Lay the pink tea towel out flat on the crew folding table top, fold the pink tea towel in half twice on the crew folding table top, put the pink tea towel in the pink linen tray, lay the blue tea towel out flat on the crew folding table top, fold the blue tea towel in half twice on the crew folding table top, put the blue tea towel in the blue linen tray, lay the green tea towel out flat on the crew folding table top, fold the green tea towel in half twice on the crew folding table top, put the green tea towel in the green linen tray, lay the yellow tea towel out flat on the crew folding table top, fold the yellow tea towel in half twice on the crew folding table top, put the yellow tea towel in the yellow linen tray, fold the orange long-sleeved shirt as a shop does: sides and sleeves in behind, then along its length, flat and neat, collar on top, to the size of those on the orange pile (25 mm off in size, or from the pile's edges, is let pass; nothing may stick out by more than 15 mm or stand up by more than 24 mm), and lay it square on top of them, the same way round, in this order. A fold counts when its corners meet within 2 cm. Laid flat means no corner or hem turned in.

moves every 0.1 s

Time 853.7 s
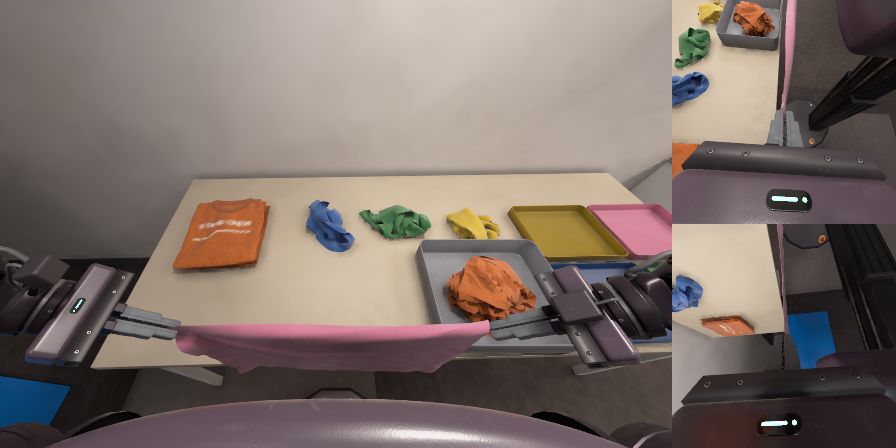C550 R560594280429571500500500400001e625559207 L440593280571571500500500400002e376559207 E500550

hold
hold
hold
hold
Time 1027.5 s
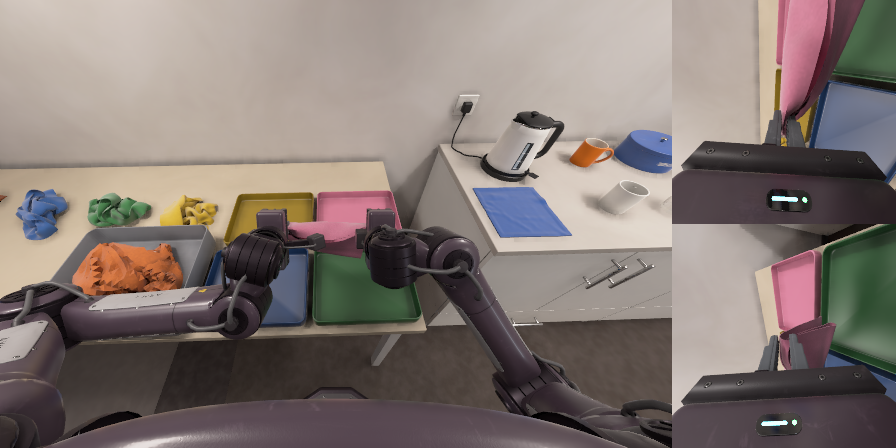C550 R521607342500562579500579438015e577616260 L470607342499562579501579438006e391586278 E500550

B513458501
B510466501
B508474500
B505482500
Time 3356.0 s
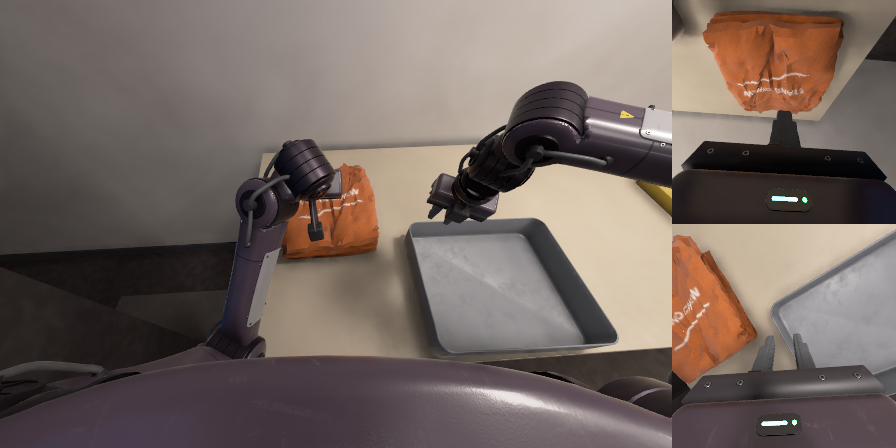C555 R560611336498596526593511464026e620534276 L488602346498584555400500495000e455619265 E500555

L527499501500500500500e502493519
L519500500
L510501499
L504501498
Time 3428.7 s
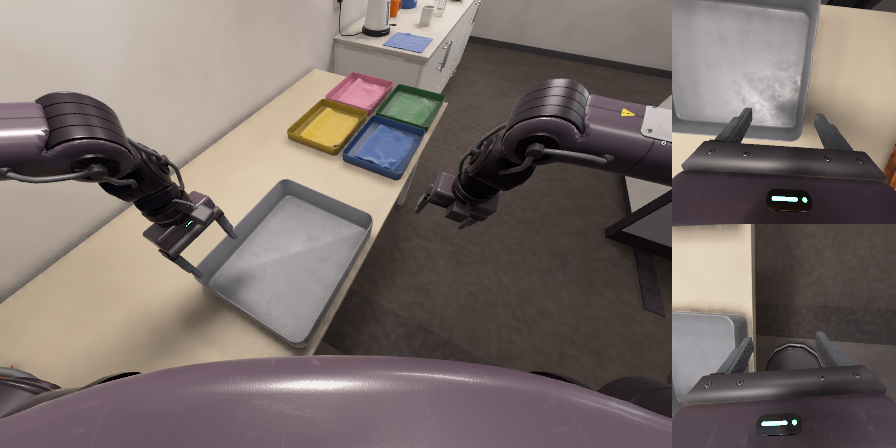C555 R560611336499597526593511464090e620533276 L438611312516598492452501412090e383513263 E500555

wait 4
R501501499
hold
hold
hold
B499499503
B495497511
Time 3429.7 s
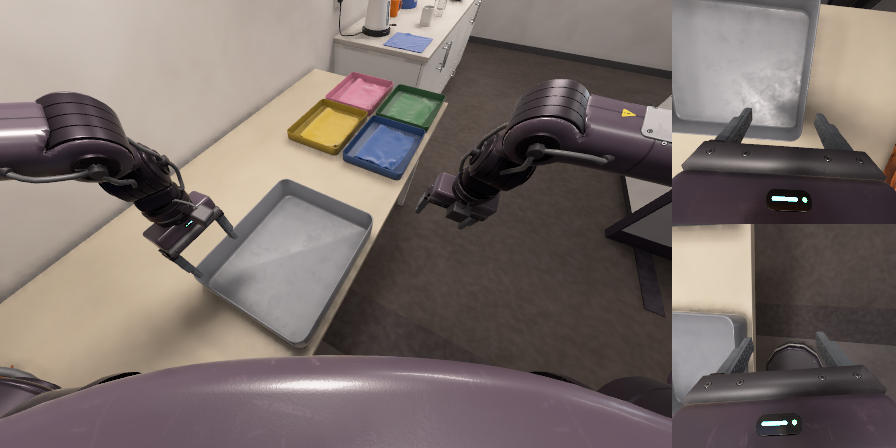C555 R560611336499597526593511464090e620533276 L438611312516598492452501413090e383513263 E500555

B490494522
B485490533
R501499496501500500500 B481486543
L501500498 B477484553
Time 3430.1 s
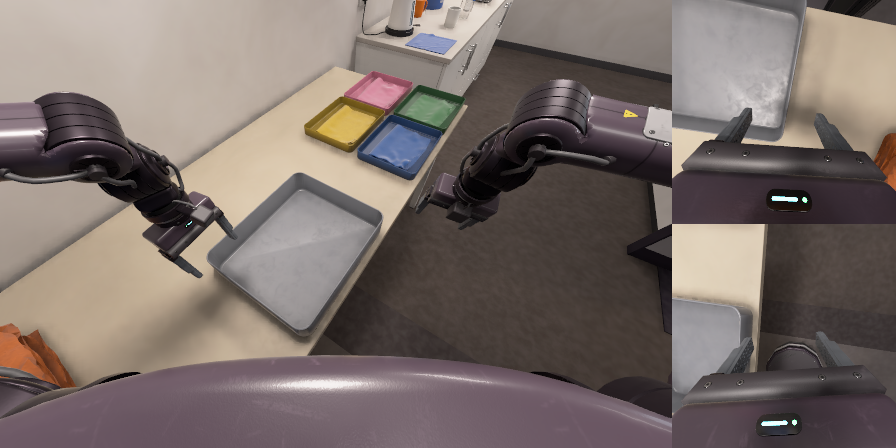C555 R560611336499597526593511464090e621533275 L438611311516598492452501413090e383513263 E500555

B473481561
R500501500 B470479568
B469477573
B468476576
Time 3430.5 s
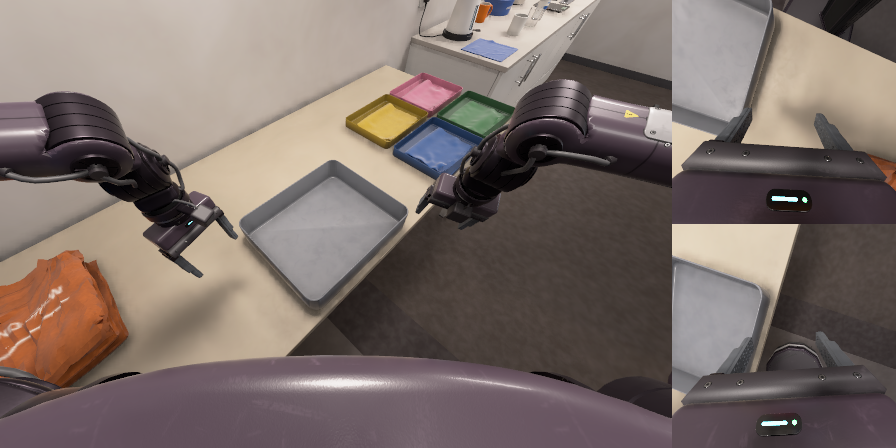C555 R560611336499596526593511464090e621533276 L438611312516598492452501413090e383513263 E500555

B467475577
B467475577
B468476575
B470478571
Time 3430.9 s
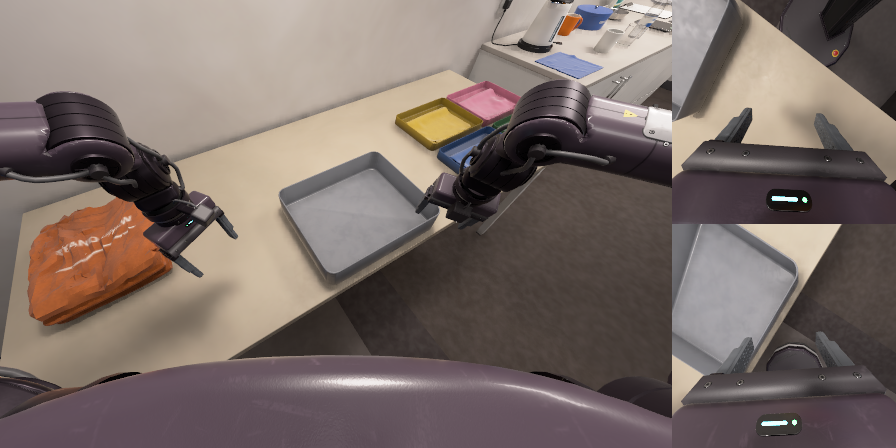C555 R560611336499596526593511464090e620533276 L438611312516598492452501413090e383513264 E500555

B472480564
B475482558
B479485549
B483488540
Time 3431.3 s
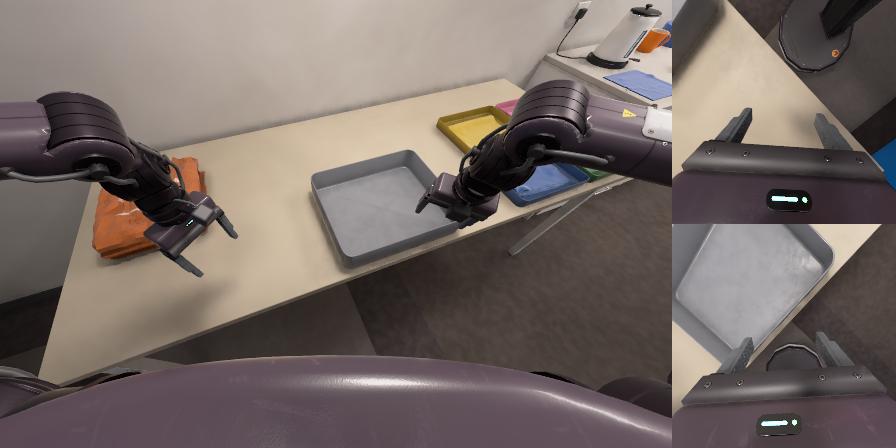C555 R560611336499596526593511464090e620533277 L438611312516598492452501413090e383513264 E500555

B487492529
B492495517
B497498506
hold
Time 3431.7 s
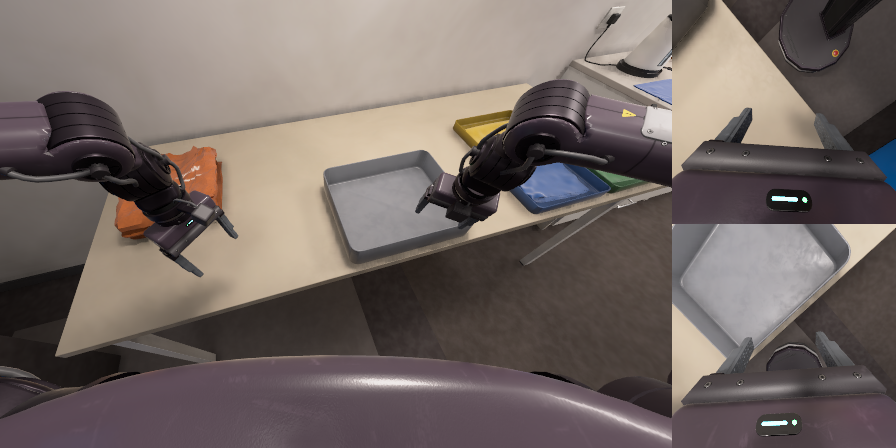C555 R560611336499596526593511464090e620533277 L438611312516598492452501413090e383513265 E500555

hold
hold
hold
hold
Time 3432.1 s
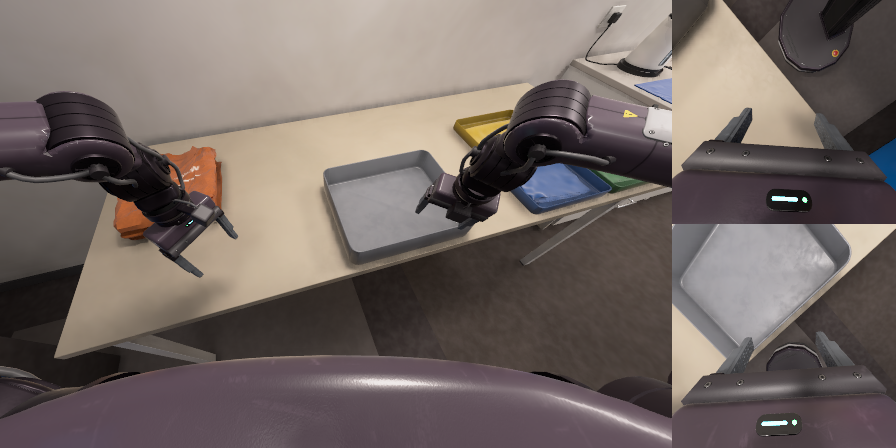C555 R560611336499597526593511464090e620533275 L438611312516598492452501413090e383513263 E500555

hold
hold
hold
hold
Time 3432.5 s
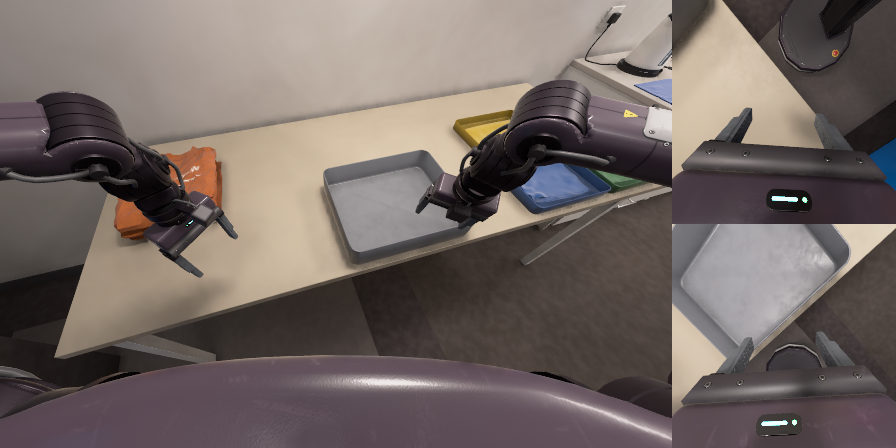C555 R560611336499596526593511464090e620533276 L438611312516598492452501413090e383513264 E500555

hold
hold
hold
hold
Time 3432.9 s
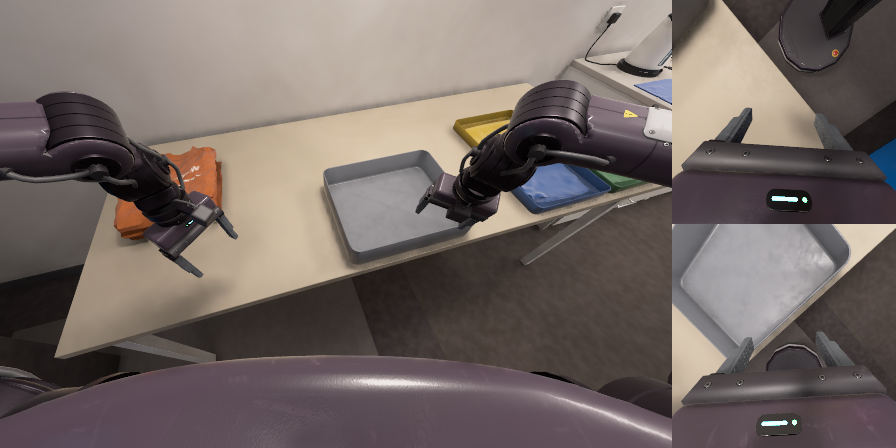C555 R560611336499596526593511464090e620533276 L438611312516598492452501413090e383513264 E500555

hold
hold
hold
hold
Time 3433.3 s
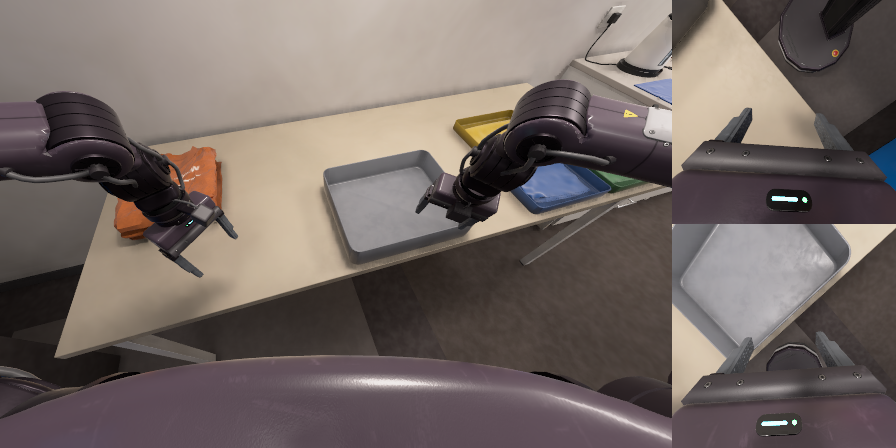C555 R560611336499596526593511464090e620533276 L438611312516598492452501413090e383513264 E500555

done
